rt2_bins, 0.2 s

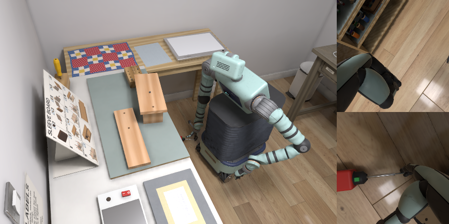R 216 -279 78, 70 0 -71, -71 0 -70, 81, tips 13 -31 88, 17 111 90, 3 111 91. L 265 320 339, -28 12 -95, -88 38 30, 0, tips 18 -37 68, 15 -39 104, 5 -37 62. Base. Camera 1230 825 1867, -40 -58 -70, -85 53 5

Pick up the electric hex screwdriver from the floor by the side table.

0 129 126 128 128 128 128 0 128 128 128 128 128 128 128 128 128 128 128 128 128 128 128 255 128 128 128 128 128 128 128 128 128 128 128 128
